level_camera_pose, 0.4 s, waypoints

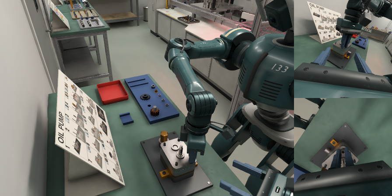R 135 529 425, 0 100 -1, -17 -1 -98, 12. L 222 493 333, -75 13 65, 66 1 75, 75. Base. Camera 631, -1 57 82, 100 2 0
R534632356500600499483499402012 L556623333425513565566501575075 B500500500

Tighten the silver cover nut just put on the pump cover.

R534632356500600499423499436022
